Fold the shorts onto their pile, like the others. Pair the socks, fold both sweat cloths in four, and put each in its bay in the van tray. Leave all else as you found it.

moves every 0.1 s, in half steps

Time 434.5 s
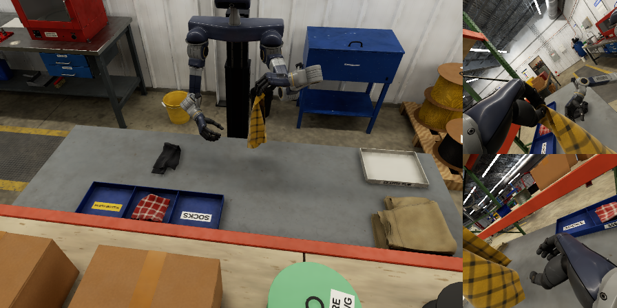C545 R480745540591535478476500403040t515520624i521574625m504575625r487575622l472577609e436768645 L527685535438579502579562497000t516458622i521443625m504443624r487446622l473445610e568714582

hold
hold
hold
L497498503
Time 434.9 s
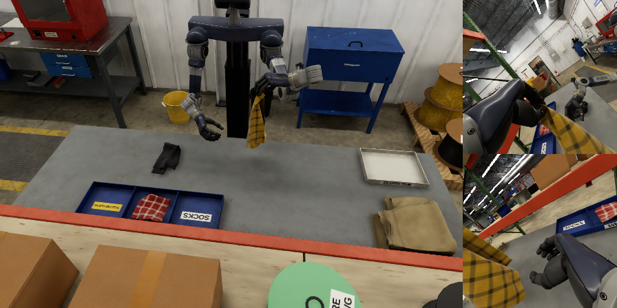C545 R480745540591535478476500403040t515520624i521574625m504575625r487575622l472577609e436768645 L527685535438579502579562497000t516458622i521443625m504443624r487446622l473445610e568714582

hold
hold
hold
hold
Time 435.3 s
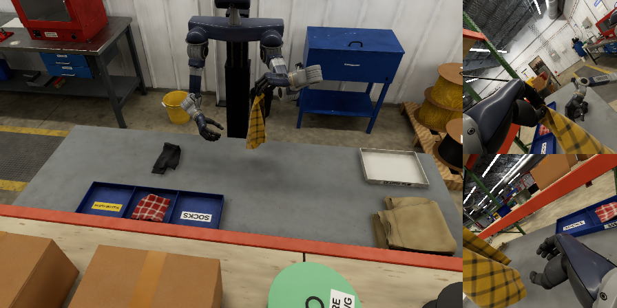C545 R480745540591535478476500403040t515520624i521574625m504575625r487575622l472577609e436768645 L527685535438579502579562497000t516458622i521443625m504443624r487446622l473445610e568714582

hold
hold
hold
hold
hold
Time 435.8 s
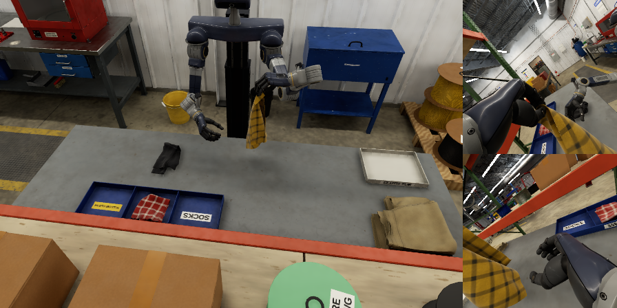C545 R480745540591535478476500403040t515520624i521574625m504575625r487575622l472577609e436768645 L527685535438579502579562497000t516458622i521443625m504443624r487446622l473445610e568714582

hold
hold
hold
hold
